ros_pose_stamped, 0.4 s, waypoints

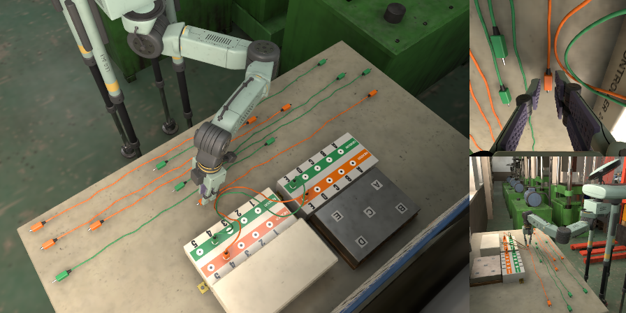R 703 -129 43, 0 -15 -99, 100 0 0, 21. Base. Camera 1114 -344 1009, -41 32 -86, 60 80 1
pose: {position: {x: 0.7029, y: -0.1289, z: 0.0429}, orientation: {x: 0.706, y: 0.704, z: -0.054, w: 0.053}}
gripper: {position: 0.0213}
base: {forward: 0.0000, left: 0.0000, turn_left: 0.000}

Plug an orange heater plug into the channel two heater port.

pose: {position: {x: 0.7042, y: -0.1288, z: 0.0233}, orientation: {x: 0.705, y: 0.705, z: -0.053, w: 0.053}}
base: {forward: 0.0001, left: -0.0003, turn_left: -0.001}
